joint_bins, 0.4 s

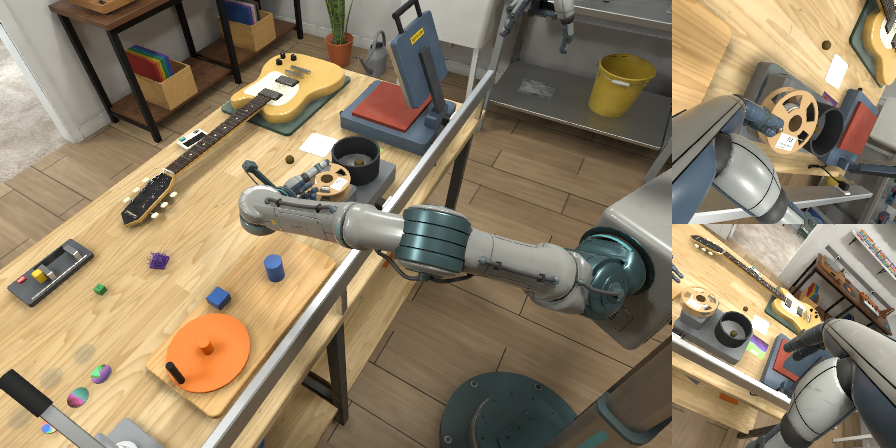R joints 148 28 86 85 81 108 -171, 433 0 1378, 0 0 -100, 94 33 0, 93, tips 15 -10 122, 24 103 119, 6 105 123, -8 32 79, -18 32 70. L joints 145 51 -6 67 48 -84 68, 587 406 1115, 24 -97 0, -43 -11 90, 93, tips 15 10 122, 23 -104 119, 6 -105 123, -9 -31 78, -18 -32 70. Torso joints 825. Camera -66 728 1782, 58 -32 -75, -53 -85 -4

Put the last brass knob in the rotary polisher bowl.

128 128 128 128 128 128 128 255 128 128 128 128 128 128 128 128 128 128 128 128 128 128 128 139 131 109 138 142 133 196 255 128 128 128 128 128 128 128 128 128 128 128 128 128 128 128 128
